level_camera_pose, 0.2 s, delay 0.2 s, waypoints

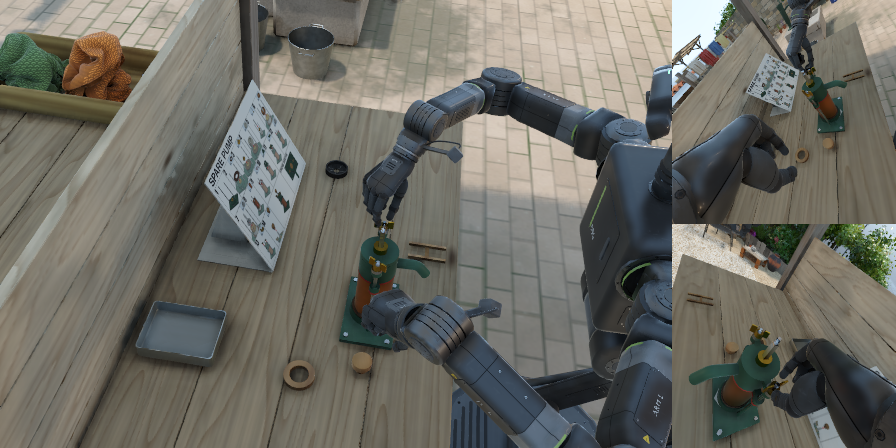R 161 983 997, -2 99 -16, -73 -12 -67, 10, tips 15 29 125, 15 65 125, 7 44 74, -9 40 66, -21 39 59. L 146 895 631, -3 100 8, 38 9 -92, 9, tips 16 -29 125, 15 -63 125, 6 -44 74, -10 -40 66, -21 -39 59. Base. Camera 2000, 4 71 70, 100 -6 0
R540746499498599484427488433010t500500500i500500500m500500500r500500500l500500500 L536724408497600508538509408009t500500500i500500500m500500500r500500500l500500500 B500500500

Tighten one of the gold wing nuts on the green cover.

R540747499498599484426488433010 L537724408497600508539509408008t501500500m500500499r500500499l499500499
